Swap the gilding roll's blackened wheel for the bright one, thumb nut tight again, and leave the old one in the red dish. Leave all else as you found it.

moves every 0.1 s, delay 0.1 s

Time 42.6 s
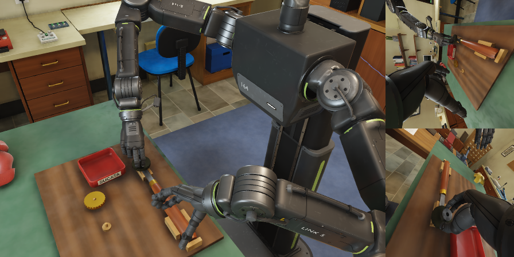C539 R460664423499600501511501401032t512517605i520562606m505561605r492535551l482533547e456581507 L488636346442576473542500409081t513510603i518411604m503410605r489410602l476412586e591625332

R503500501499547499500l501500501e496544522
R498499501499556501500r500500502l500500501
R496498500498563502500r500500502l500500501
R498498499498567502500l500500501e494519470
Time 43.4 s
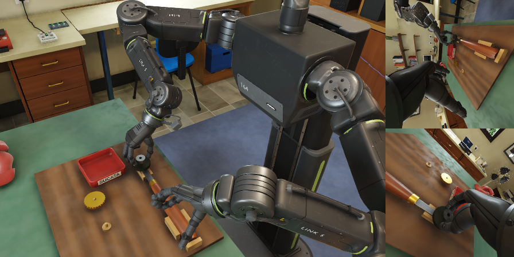C539 R461665423503600499408502461032t512517605i520562606m505562605r492534555l482533549e454593500 L488635346442576473542500409081t513510603i518411604m503410605r489410602l476412586e591625332

R499499502502568503500e531443413
R499498502502568502500e534455427
R499498501502568502500e534468438
R500498501502568501500e531479450
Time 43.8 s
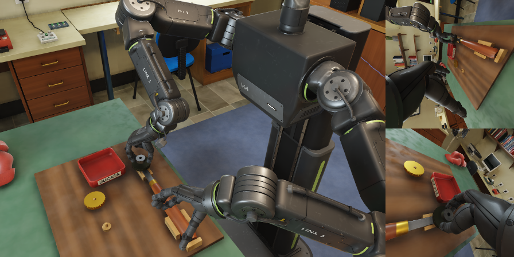C539 R461665423501600499406501535032t512517605i520562606m505562605r492533555l482533550e460576472 L488635346442576473542500409081t513510603i518411604m503410605r489410602l476412586e591625332

R500499501501567501500e527487459
R501499500501551500500
R501499499500531500500e511496485
hold
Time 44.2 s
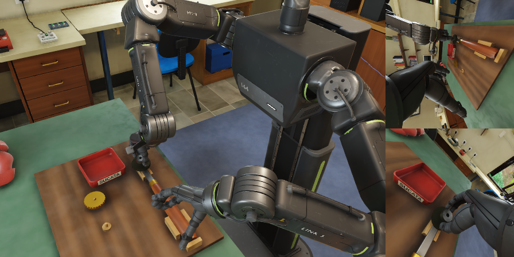C539 R461664423500600500448500586032t512517605i520562606m505562605r492533555l482533550e468572458 L488635346442576473542500409081t513510603i518411604m503410605r489410602l476412586e591625332

hold
hold
hold
R501501501500499500500t500505500i499494500m500496500
Rm500495500e505494497
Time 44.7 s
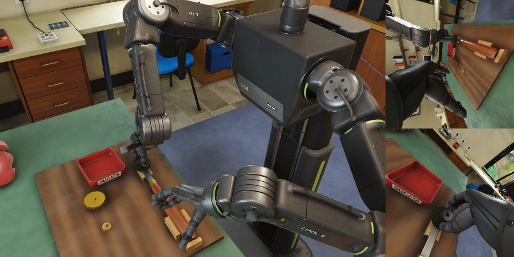C539 R461664423500600500454500589032t512517605i520562606m505562605r492533555l482533550e469571456 L488635346441576473542500409081t513510603i518411604m503410605r489410602l476412586e591625332

R500501502500497500500t500505500i500493500m500495500
R500501502500495500500t500504500i500498499m500495500e508490495
R501501502500486500500t501503499i500496499m500499499e508488498
R501501501500474500500t501508498i499495499m500498499r500500498l500500498
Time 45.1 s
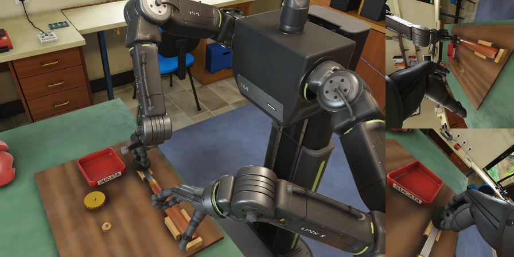C539 R461664423500600500451500587023t512522605i520557606m505556605r492533555l482533550e471569455 L488635346441576473542500409081t513510603i518411604m503410605r489410602l476412586e591625332

R500500501500458500500t501509498i499494499e501486510
R500500502500446500500t500509498i499492498m500496499r500500497e492489521
R500501502500438500500t500510498l501500498e478499537
R501501502500435500500t500511497i499491498m500496499r500500498e469508550
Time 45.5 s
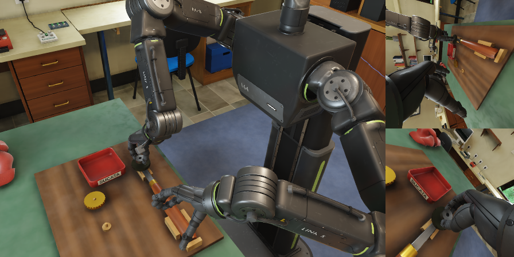C539 R461664423500600500422500562021t513523604i520557606m505556605r492533553l482533548e471566457 L488635346441576473542500409081t513510603i518411604m503410605r489410602l476412586e591625332

R501500502499433500500t500513496m500496498r500500498l500500498e470509556
R501500502499433500500r500500498l500500498e471513564
R502501501499433500500r500500498e470524576
R502501501499433500500m500496499r500500498l500500498e472536588
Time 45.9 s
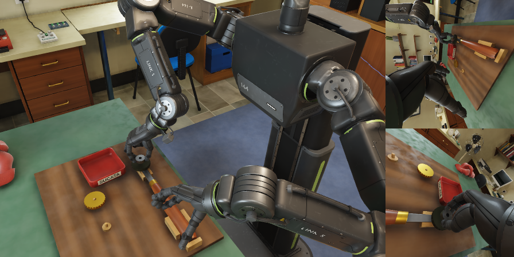C539 R461664423501600501401501483020t512523604i520556606m505556604r492533551l482533546e460571480 L488635346441576473542500409081t513510603i518411604m503410605r489410602l476412586e591625332

R500500502499433500500e480542590
R499500502499433500500e490540582
R499500503499435500500t503512497r500501499l500501499e498530565
R499501502498437500500e502516544
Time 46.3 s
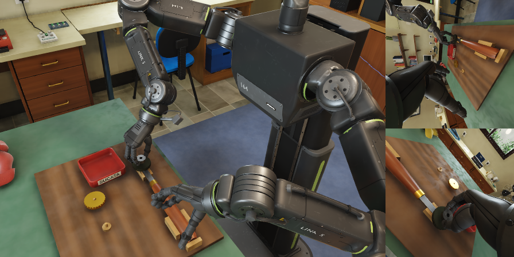C539 R461664423501600502440502420020t511524604i520556606m505556605r492533549l482533544e456583505 L487635346442576473542500409081t513510603i518411604m503410605r489410602l476412586e591625332

R500501502498443499500e504495517
R499500501497451499500e503488502
R498500500497458500500i499490497r500501499l500501499e500502501
R498501499498457500500e496532506
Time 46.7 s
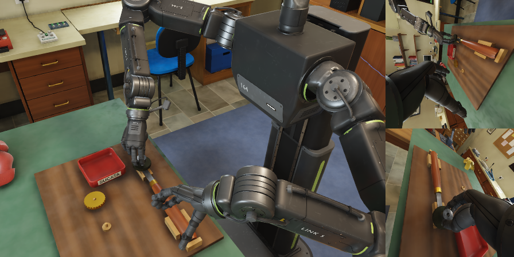C539 R461664423500600502499502400020t512524604i520557606m505556605r492534548l482534543e456583510 L488636346442576473542500409081t513510603i518411604m503410605r489410602l476412586e591625332

R499501500499449499500
R500500501499441498500
R500500501499435497500r499501499
R501500500499433497500e495524461
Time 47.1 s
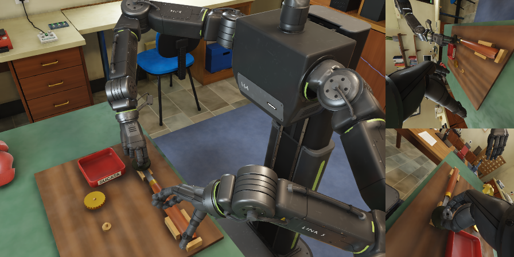C539 R460664423498600502553503415020t513524604i521557606m505556605r492535547l482535543e455597509 L488635346442576473542500409081t513510603i518411604m503410605r489410602l476412586e591625332

R501500500499432497500e496511449
R502500500499442498500e498501449
R502499500500462498500
R501499501500481499500
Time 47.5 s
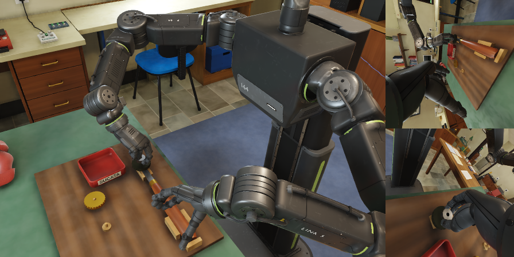C539 R460664423499600500596500471020t513524604i521557606m505556605r491536547l482535543e453600495 L488636346442576473542500409081t513510603i518411604m503410605r489410602l476412586e591625332

R501500501t499509497i498491498m500497499
Rt499508498i499493498m500498499
hold
Rt500507498i499494498
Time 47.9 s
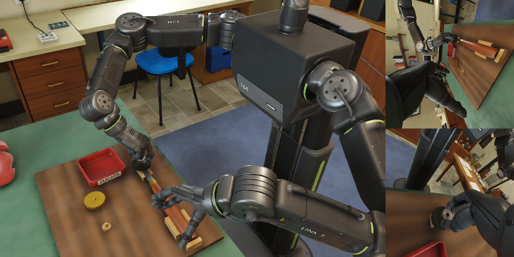C539 R461664423500600500598500480020t513523604i520556606m505556605r491536547l482535543e453599493 L488635346441576473542500409081t513510603i518411604m503410605r489410602l476412586e591625332

R501500501500501500500t500503500i499498500m500499500
R501500501500504500500t500499500i500501500m500501500
R501500501500511500500i500501500
R500500501500521500500t500499500i500502500m500502500
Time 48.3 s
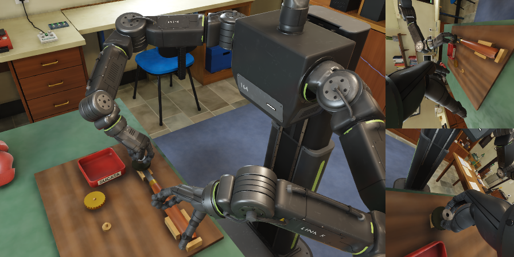C539 R461664423500600500598500478023t513522605i520558606m505557605r491536547l482535543e453599494 L488635346442576473542500409081t513510603i518411604m503410605r489410602l476412586e591625332

R500501502500537500500t500498500i500503500m500503500e500492529 Le497501500
R500501502500552500500t500496500i500504500m500504500
R501501503500562500500
R501500502499566500500r500500502l500499503e506471537
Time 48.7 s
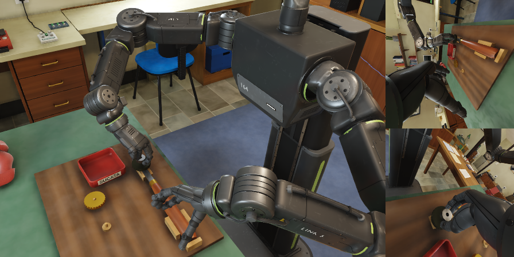C539 R460664423499600501580501440030t512519605i520561606m505560605r491536547l482535543e454596505 L488635346442576473542500409081t513510603i518411604m503410605r489410602l476412586e591625332

R502500502499560500500r500499503
R502499501498551499500r500498506l501498505
R503499501498543499500r500500504l500500503
R504500501499539499500r500500502l500500502e505472497
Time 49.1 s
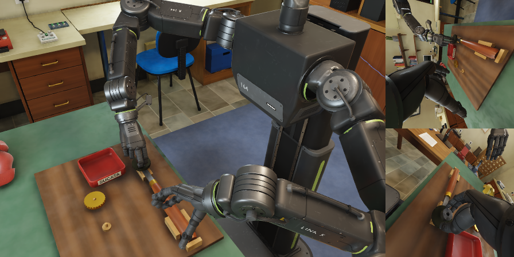C539 R460664423499600502526502403032t512517605i520562606m505561605r491534551l482533547e456584509 L488635346442576473542500409081t513510603i518411604m503410605r489410602l476412586e591625332

R504500501499541499500r500500502l500500501e501504510
R503500501499545500500
R500499500498551501500l501500501
R498498500498559502500r500500502
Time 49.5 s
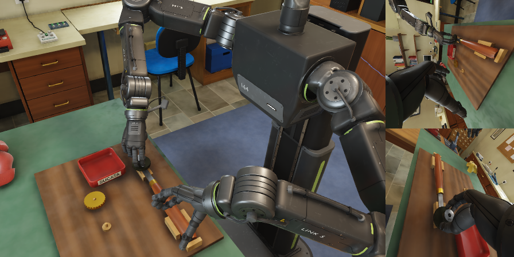C539 R462665424501600503487503401032t512517605i520562606m505561605r491534553l481534548e456585511 L488635346442576473542500409081t513510603i518411604m503410605r489410602l476412586e591625332

R498499499498565502500l500500501e494520475
R499499499498569502500e494506455
R501499498499569502500e496487438
R502500499500569501500e505462421
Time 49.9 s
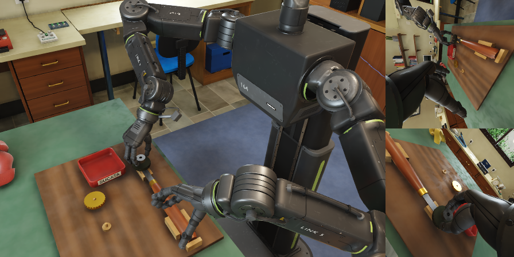C539 R461664423502600501421502439032t512517605i520562606m505561605r491534555l482534549e454593501 L488635346442576473542500409081t513510603i518411604m503410605r489410602l476412586e591625332

R501500500501569502500e518444409
R500499501502570502500e529441410
R499498501502571503500e535450420
R499498502502571502500e538461431
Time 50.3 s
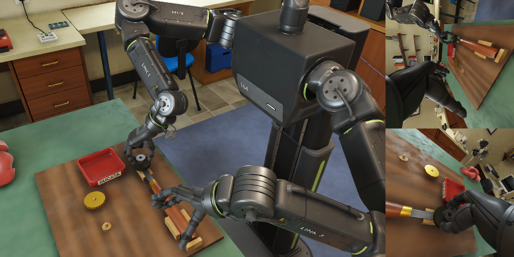C539 R462665423502600499401502511032t512517605i520562606m505561605r491534555l481534549e459577474 L488635346442576473542500409081t513510603i518411604m503410605r489410602l476412586e591625332

R500498502502570502500e540469440
R500499501501570501500e535480451
R501499499501560501500e526490465
R501499498500540500500
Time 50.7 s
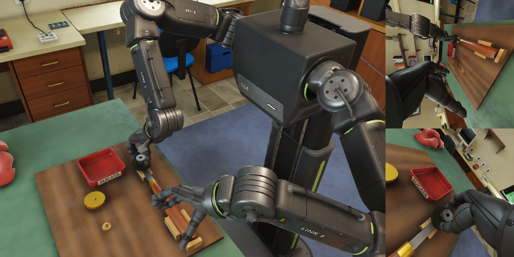C539 R461664423500600500430500572032t512517605i520562606m505561605r491534555l481534549e468570460 L488636346442576473542500409081t513510603i518411604m503410605r489410602l476412586e591625332

hold
hold
hold
hold
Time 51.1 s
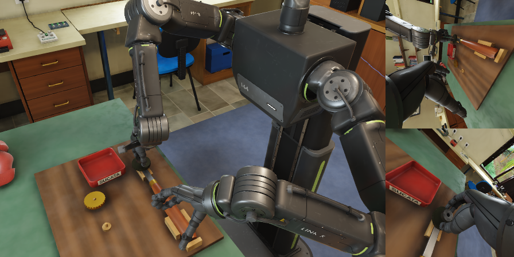C539 R461664423500600500459500591032t512517605i520562606m505561605r491534555l481534549e471570455 L488635346442576473542500409081t513510603i518411604m503410605r489410602l476412586e591625332

Rt500503500i500497500m500498501l501499501
R501501501500499500500t500505500i500494500m500496501
R501501502500498500500t500505500i500494500m500495500
R501500502500495500500t500505500i500495500m500495500
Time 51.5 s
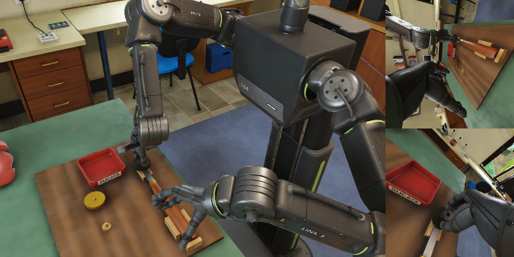C539 R461664423500600500458500591024t513521605i520558606m505558606r491534555l482533550e471570455 L488635346442576473542500409081t513510603i518411604m503410605r489410602l476412586e591625332

R501500502500485500500t500502499i499497499m500498499
R501500501500474500500t501507498i499495498m500497498r500500498l500500498e505487503
R500501501500458500500t501512497i499493498m500495498
R500501502500445500500t501512497m500495498r500500497l501500498e496486518
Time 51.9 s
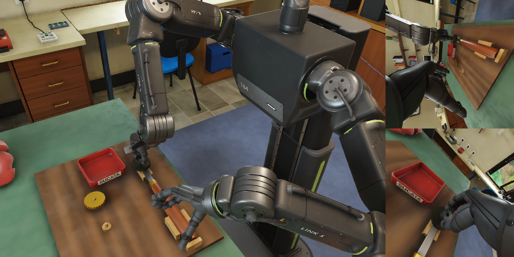C539 R461664423500600500437500578021t513523604i520557605m505556605r491534554l482533549e472567455 L488636346442576473542500409081t513510603i518411604m503410605r489410602l476412586e591625332

R501500502500436500500t500512497i499492498m500494498l501500498e482495534
R501500502500432500500i499492498r500500498e470506549
R500500502499431500500r500500498l500500498e468509558
R501500501499431500500r500500498l500500498e468515566
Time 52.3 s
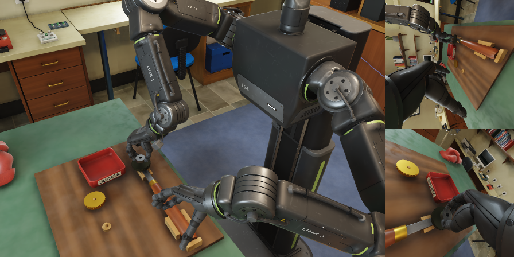C539 R461664423501600501403500525020t513523604i520556605m505555605r492534552l483533547e468566463 L488635346441576473542500409081t513510603i518411604m503410605r489410602l476412586e590625332

R502500501499431500500e468525578
R502500501499431500500t500513496r500500498l500501498e471536588
R500500502499431500500e479542591
R499500502498431500500e489540585
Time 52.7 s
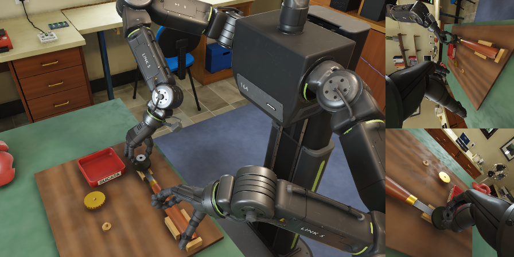C539 R461664423501600502414502449020t511523604i520556605m505556605r492534550l482533545e458573486 L487635346441576473542500409081t513510603i518411604m503410605r489410602l476412586e591625332

R500501503498431500500t502512497r500501498l500501499e498530567
R500501502498433500500e503505538
R500501501497443500500
R499500501497455499500e507467487
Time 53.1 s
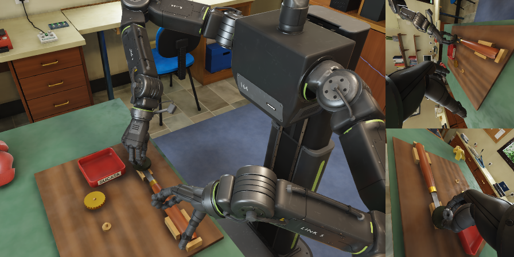C539 R461664423500600503474503403020t512524604i520557605m505556605r492535548l482535543e456583509 L488635346442576473542500409081t513510603i518411604m503410605r489410602l476412586e591625332

R498500500497465500500
R497500499498470500500e498513504
R498501499499464500500e493547517
R499501501500452499500
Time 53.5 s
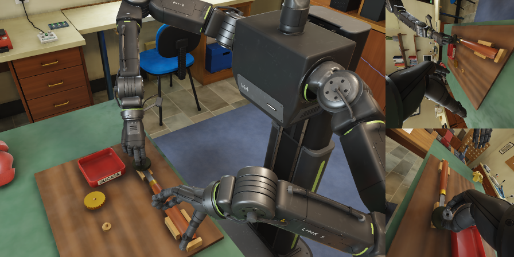C539 R461664423499600501521501402020t513523604i520556605m505555604r492535548l482535543e456583508 L488635346441576473542500409081t513510603i518411604m503410605r489410602l476412586e591626332

R500500502500440499500
R501500501499433498500
R501500500499431498500e495524458
R502500500499430498500e497511447
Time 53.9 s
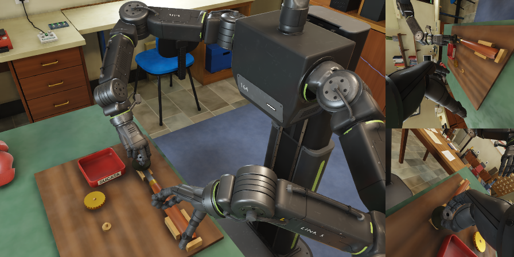C539 R460664423499600502572502431020t513524604i520557605m505556605r492535548l482535543e454595507 L488635346442576473542500409081t513510603i518411604m503410605r489410602l476412586e591626332

R502500500499442498500e499501450
R502500500499463499500
R501500501
R501500501500494500500t501510497m500496499r500501499l500501499
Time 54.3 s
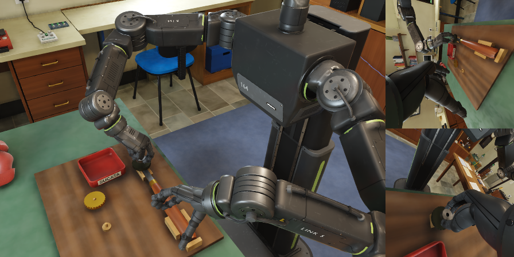C539 R461664423500600500599500484020t513523604i520556605m505555605r492535548l482535543e453598492 L487636346442576473542500409081t513510603i518411604m503410605r489410602l476412586e591625332

Rt500509498i499493499m500497500
Rt500508498
Ri499494498m500497499r500501500
Rt500507498i499495498m500498499
R500500501500501500500t500502500i500499500m500499500
R500500501500504500500t500499500i500501500m500501500r500499500
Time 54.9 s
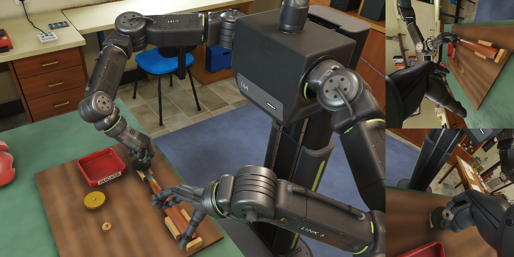C539 R461664423500600500599500486021t513523604i520556605m505555605r492536547l482536542e453598491 L488635346442576473542500409081t513510603i518411604m503410605r489410602l476412586e591625332

R500500501500512500500t500499500i500501500m500501500
R501501502500523500500t500498500i500502500m500502500e499494518 Le497500499
R500501502500539501500t500498500i500502500m500503500
R500501503500553501500t500496500i500505500m500505500r500500501l500499501
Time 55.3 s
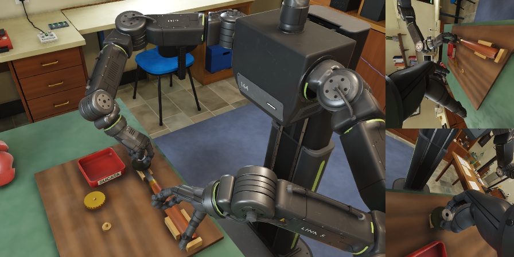C539 R461664423500600500595500470025t513520605i520559606m505557606r492535547l482536542e453597496 L488636346441576473542500409081t513510603i518411604m503410605r489410602l476412586e591625332

R500500502499563500500t500496500i500503500r500498502l501498502e504481545
R501500502499566500500t500498500r500499505l501498505
R502500501498556499500r500499504l500499503
R503499501498544499500e506466510
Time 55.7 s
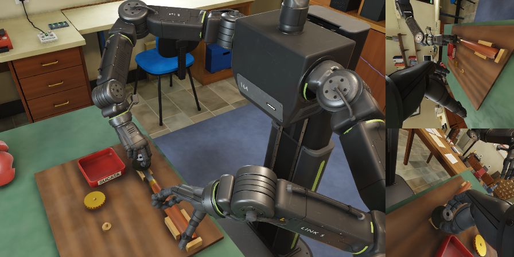C539 R460664423499600502555502417032t513517605i520562606m505562606r492534551l482533546e455590508 L488635346441576473542500409081t513510603i518411604m503410605r489410602l476412586e591625332

R502499501498533499500r500501503l500500501
R502500500499528500500
R501500501499527500500r500500503l500500501e510452476
R502500502500526500500l500500501
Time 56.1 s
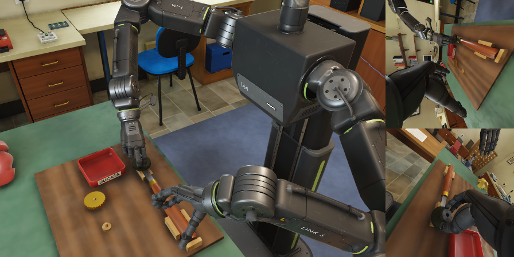C539 R460664423499600501519501402032t513517605i520562606m505562606r492534554l482533547e457577505 L488635346442576473542500409081t513510603i518411604m503410605r489410602l476412586e591625332

R503500502500525499500l500500501
R504500501500525499500l501500502
R502501501499526500500e494539526
R499500501499527501500e495539523
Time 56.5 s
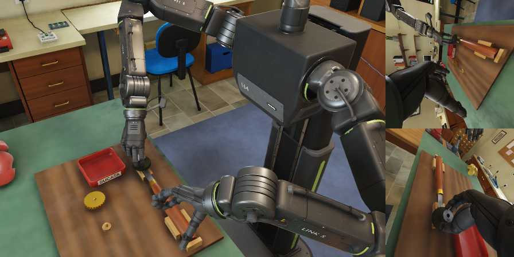C539 R461664423501600501494501400032t513517605i520562606m505562606r492534555l482533549e457576506 L488635346441576473542500409081t513510603i518411604m503410605r489410602l476412586e591625332

R499500501499532501500
R499500501499545501500
R500500500499557501500e494523482
R501500500499566501500e494513460
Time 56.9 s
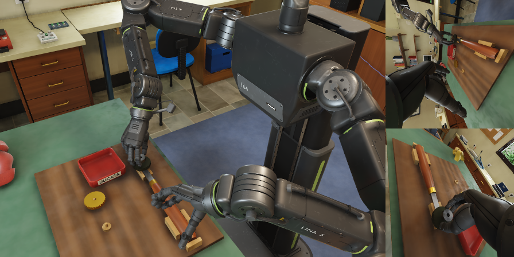C539 R461664424501600501452502412032t513517605i520562606m505562606r492534555l482533550e455591510 L488635346442576473542500409081t513510603i518411604m503410605r489410602l476412586e591625332

R501500499499569501500e496494441
R502501499500570501500e503471424
R502501500500570501500e516449411
R501499500501570502500e527442410
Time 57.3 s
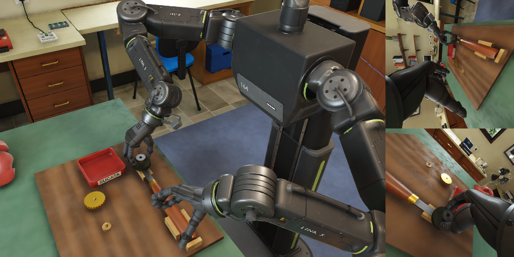C539 R461664423502600499405502470032t513517605i520562606m505562606r492534555l482533550e455586489 L487635346442576473542500409081t513510603i518411604m503410605r489410602l476412586e591625332

R500498501502571503500e535448417
R499498502502571502500e536462431
R500499502502571501500e534475443
R500499501501571501500e529485455
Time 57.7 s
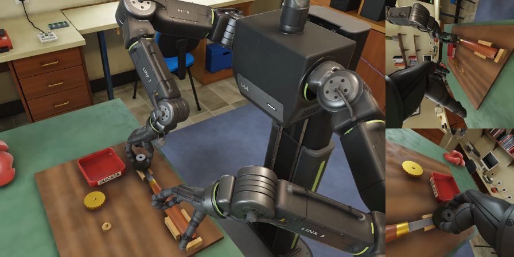C539 R461664423501600499411501546032t513517605i520562606m505562606r492534555l482533550e464573465 L488636346442576473542500409081t513510603i518411604m503410605r489410602l476412586e591625332

R501499500501562500500e523491466
R501499499500542500500
R501499499500522500500
hold
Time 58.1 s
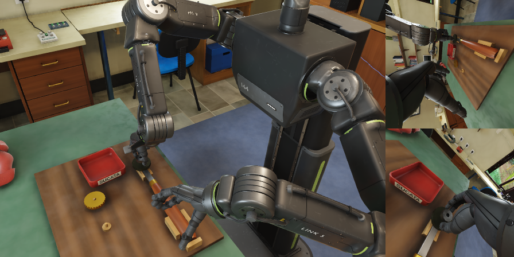C539 R461664423500600500453500588032t513517605i520562606m505562606r492534555l482533550e469571457 L488635346442576473542500409081t513510603i518411604m503410605r489410602l476412586e591625332

hold
hold
R500501501500499500500t500502500i499497500m500498500e504496498
Rt500505500i499493500m500494500e506493497
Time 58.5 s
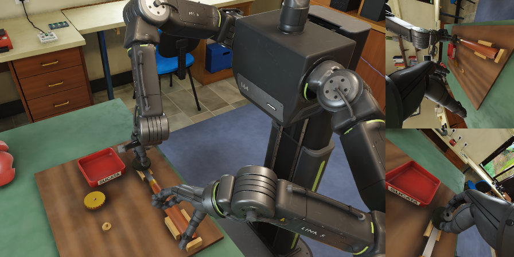C539 R461664423500600500459500591032t513517605i520562606m505562606r492534555l482533550e470571456 L488635346441576473542500409081t513510603i518411604m503410605r489410602l476412586e591625332

R500501502500497500500t500505500i500493500
R500501502500495500500t500505500i500494500m500494500e507491496
R501501501500486500500t500504500i500499499m500499499e508488498
R501501501500474500500t500504499i499495499m500497499
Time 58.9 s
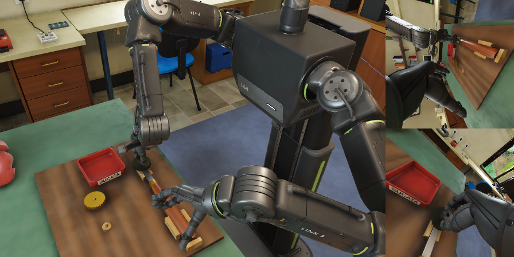C539 R461664423500600500456500590023t513521605i520557606m505557606r492534555l482533550e472568454 L488635346442576473542500409081t513510603i518411604m503410605r489410602l476412586e591625332

R501501501500457500500t500509497i499493498m500495498r500500498l500500499e501485510
R500500502500442500500t501514495i499489497m500492497l500500498e490489524
R501501502500433499500r500500497e477497539
R501500502499429500500t501515496l500500498e468507553
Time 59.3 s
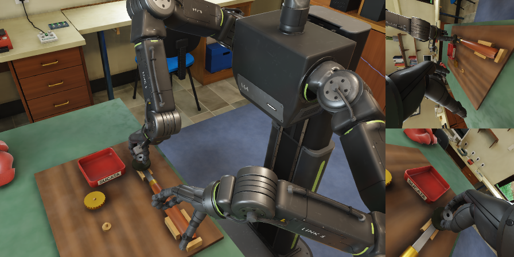C539 R461664423500600501419500558021t513522604i520555606m505555605r492534554l482533548e470566460 L488635346441576473542500409081t513510603i518411604m503410605r489410602l476412586e591625332

R501500502499428500500r500500498l500500498e469508559
R501500502499428500500r500500498e468516571
R502500501499427500500t500515496r500500498l500500498e469527583
R501500501499427500500e472538594
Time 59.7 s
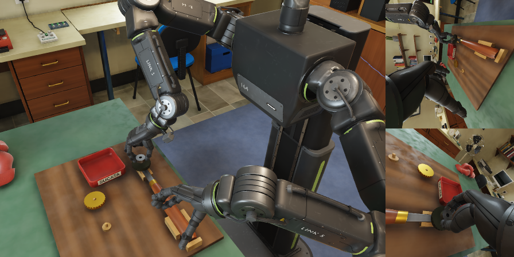C539 R461664423501600501402501481020t513522604i520555605m506555605r492534551l482533546e460571481 L488635346441576473542500409081t513510603i518411604m503410605r489410602l476412586e591625332

R500500502498427500500r499500498l500501498e482541592
R499500503498428500500e492535580
R499500503498433500500e499521558
R499500503498438500500t502515496r500501499l500501499e503504531
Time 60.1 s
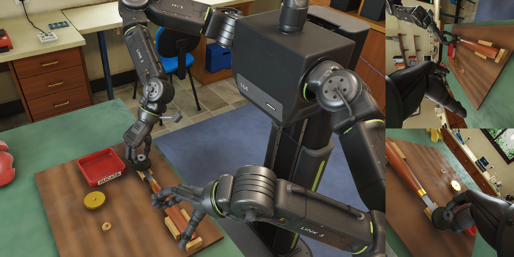C539 R461664423501600502447503415020t512523604i521555606m506556605r491534549l482534544e456582506 L487635346441576473542500409081t513510603i518411604m503410605r489410602l476412586e591625332

R499499502497446500500e504493511
R498498500497454500500e501501506
R497497500497462500500
R498497500498468499500t502513496i498489497r500501499
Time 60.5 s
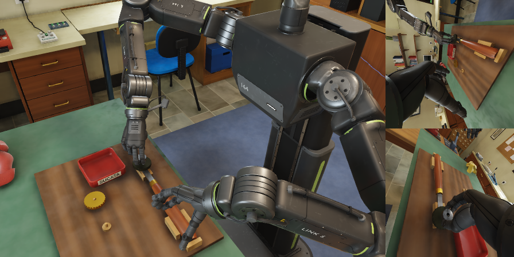C539 R461663423499600502505502400020t512523604i521556606m506556605r492535548l482535543e456583510 L488636346441576473542500409081t513510603i518411604m503410605r489410602l476412586e591625332

R500498501498476499500
hold
R501500500499494499500
Rt502513497i498492498m499495499r500501499
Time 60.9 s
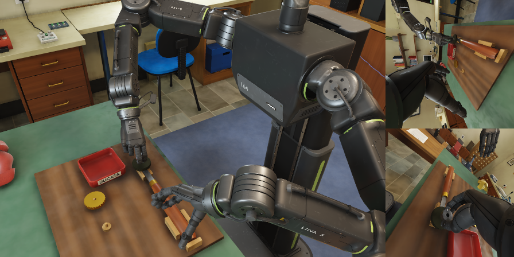C539 R461663423500600500530500404020t512522604i520555605m506555605r492535547l482535543e456588512 L487635346442576473542500409081t513510603i518411604m503410605r489410602l476412586e591625332

Rt502511497i499493498m499496499
Ri499493498m500496499
hold
Lr500502500
